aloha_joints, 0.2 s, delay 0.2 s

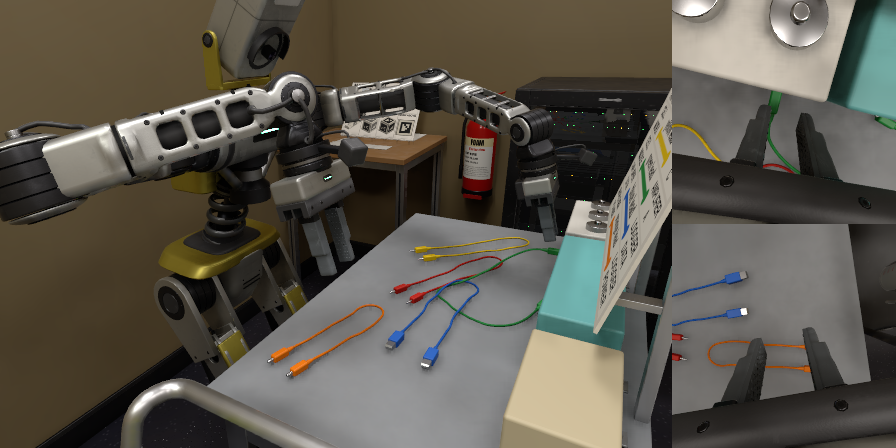R joints 103 67 -85 122 89 -91 55, 414 -262 1028, 29 0 -96, 0 -100 0, 36. L joints 102 28 -112 66 96 -66 39, 623 202 934, 29 0 -96, 3 -100 0, 26. Torso joints 381. Base. Camera 701 -727 1292, -49 79 -37, 86 51 -3
[1.774, 0.485, -1.961, 1.147, 1.678, -1.149, 0.680, 0.24, 1.797, 1.166, -1.490, 2.130, 1.557, -1.594, 0.961, 0.33, 0.381, 0.000, 0.000, 0.000]

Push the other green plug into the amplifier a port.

[1.795, 0.381, -1.976, 1.232, 1.581, -1.156, 1.008, 0.24, 1.797, 1.166, -1.490, 2.130, 1.557, -1.595, 0.961, 0.33, 0.381, 0.000, 0.000, 0.000]
